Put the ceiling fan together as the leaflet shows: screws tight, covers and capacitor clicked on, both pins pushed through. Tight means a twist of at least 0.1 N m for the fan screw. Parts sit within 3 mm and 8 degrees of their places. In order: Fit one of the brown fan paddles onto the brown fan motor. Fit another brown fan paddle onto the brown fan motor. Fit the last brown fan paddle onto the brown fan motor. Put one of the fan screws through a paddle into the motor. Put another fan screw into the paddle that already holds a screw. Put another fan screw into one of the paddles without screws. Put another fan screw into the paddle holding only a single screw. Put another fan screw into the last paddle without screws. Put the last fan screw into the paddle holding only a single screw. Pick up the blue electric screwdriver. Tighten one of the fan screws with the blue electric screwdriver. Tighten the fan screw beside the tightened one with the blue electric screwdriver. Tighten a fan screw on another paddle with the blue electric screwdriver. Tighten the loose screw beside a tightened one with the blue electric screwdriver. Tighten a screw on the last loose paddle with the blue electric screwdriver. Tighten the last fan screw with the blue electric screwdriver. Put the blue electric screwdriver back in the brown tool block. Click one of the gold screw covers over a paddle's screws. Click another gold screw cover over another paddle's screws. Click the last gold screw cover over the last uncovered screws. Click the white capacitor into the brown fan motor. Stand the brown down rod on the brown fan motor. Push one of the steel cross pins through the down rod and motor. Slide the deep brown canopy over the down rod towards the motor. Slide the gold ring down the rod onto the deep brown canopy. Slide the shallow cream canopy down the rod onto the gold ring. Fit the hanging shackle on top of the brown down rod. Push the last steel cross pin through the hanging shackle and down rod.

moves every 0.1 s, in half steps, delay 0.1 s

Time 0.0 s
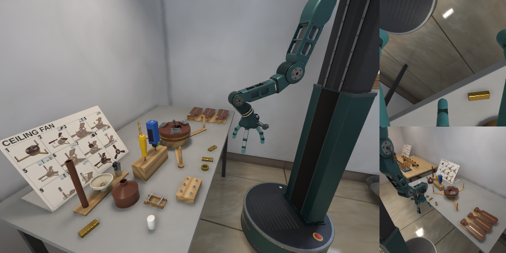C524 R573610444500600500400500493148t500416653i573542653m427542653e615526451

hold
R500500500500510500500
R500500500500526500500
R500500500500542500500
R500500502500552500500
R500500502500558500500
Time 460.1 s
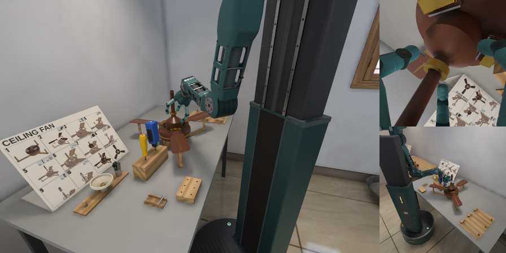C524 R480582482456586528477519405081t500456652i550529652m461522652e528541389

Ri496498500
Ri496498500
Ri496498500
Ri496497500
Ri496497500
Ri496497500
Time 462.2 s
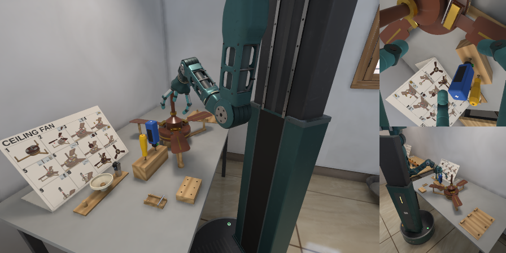C524 R478561451467592522511527404102t500441652i552530652m449530653e534543374

R416498423501466482500
R414504421501468484500
R412508421501468484500
R414508421501466484500
R416508421499466486500
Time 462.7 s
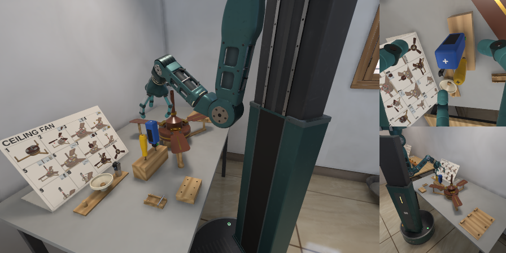C524 R456562430477596516543525413102t500441652i552530652m449530653e528543376

R416508423499468486500
R413508425499468486500
R414510423497466486500
R416514421497466486500
R418520420495466488500
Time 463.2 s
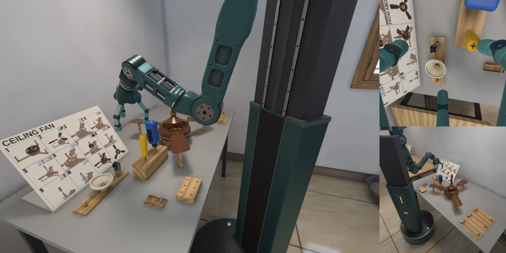C524 R434565410486599510570517430102t500441652i552530652m449530653e512540377

R422524422495466488500
R424536424495464488500
R425548428495464488500
R436568439495466490500
R450584452495470492500
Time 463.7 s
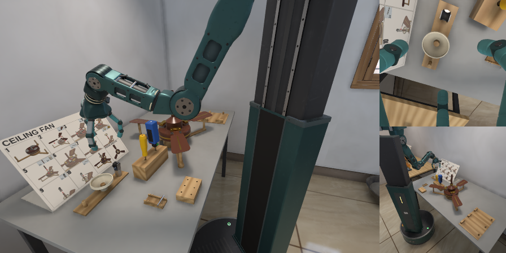C524 R415576390497600504589504455102t500441652i552530652m449530653e497534375

R468600467494478496500
R481602483494486498500
R492586493496492500500
R498562502
R500544504500498502500
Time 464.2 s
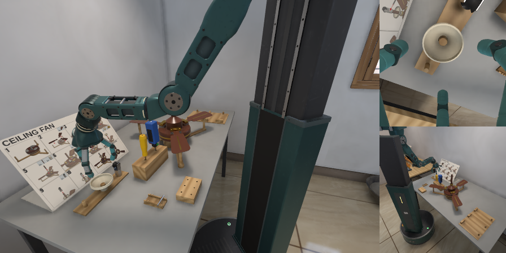C524 R410599385501600500594499467102t500441652i552530652m449530653e492531375

R502532502
R502518502
hold
hold
R500500500
R500504500
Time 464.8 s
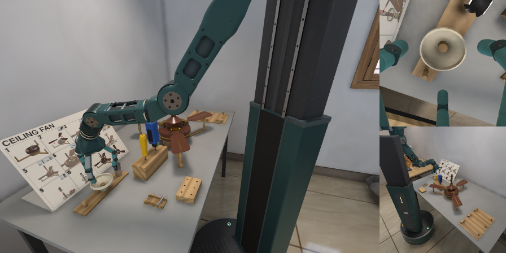C524 R410603385500600500594500467102t500441652i552530652m449530653e491531375

R500520500
R500538500500502500500
R500546500
R500544500
R500538500
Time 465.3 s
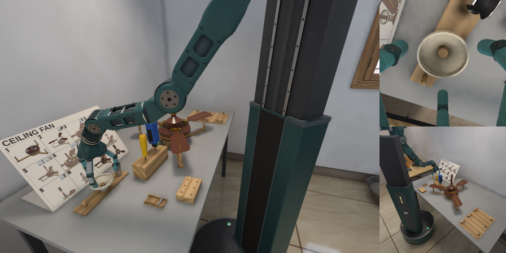C524 R410611386500600500594500466102t500441652i552530652m449530653e487528375

R498528500500500502500
R498516500
hold
hold
hold
